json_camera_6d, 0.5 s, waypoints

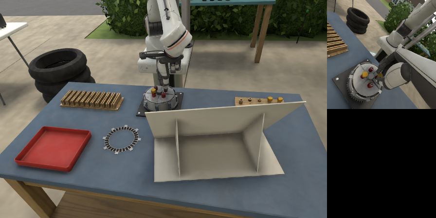R 7 -112 969, 4 76 64, -17 -63 76, 10, tips 21 50 177, 34 81 177, 9 82 178, -15 61 79, -31 59 72. Base. Camera 636, -7 -77 -64
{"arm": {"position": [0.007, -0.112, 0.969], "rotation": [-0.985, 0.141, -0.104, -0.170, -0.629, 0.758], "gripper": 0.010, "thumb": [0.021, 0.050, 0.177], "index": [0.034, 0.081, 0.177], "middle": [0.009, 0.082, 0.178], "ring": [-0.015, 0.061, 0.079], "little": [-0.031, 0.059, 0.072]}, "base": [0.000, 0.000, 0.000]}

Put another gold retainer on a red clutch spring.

{"arm": {"position": [0.005, -0.113, 0.970], "rotation": [-0.845, -0.304, 0.441, 0.532, -0.575, 0.622], "gripper": 0.000, "thumb": [0.021, 0.064, 0.173], "index": [0.032, 0.076, 0.176], "middle": [0.008, 0.074, 0.175], "ring": [-0.015, 0.062, 0.079], "little": [-0.030, 0.059, 0.072]}, "base": [0.000, 0.000, 0.000]}
